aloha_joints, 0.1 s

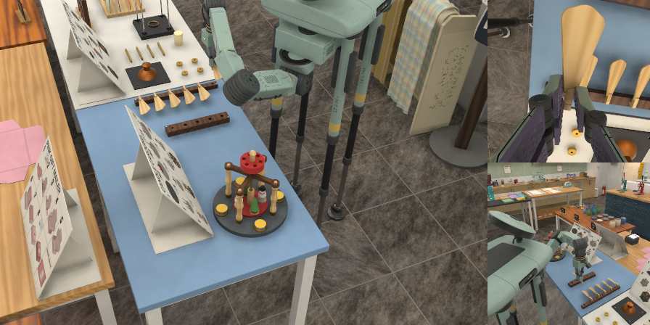R joints -3 110 55 124 53 102 -20, 341 -295 186, -2 -5 -100, 92 -38 0, 12. Torso joints 617. Base. Camera 1786 846 1430, -59 -41 -70, -58 81 2
[-0.048, 1.924, 0.956, 2.162, 0.931, 1.783, -0.351, 0.10, 0.617, 0.000, 0.000, 0.000]

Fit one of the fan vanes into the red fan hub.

[-0.130, 1.907, 0.874, 2.126, 0.885, 1.889, -0.256, 0.07, 0.617, 0.000, 0.000, 0.000]
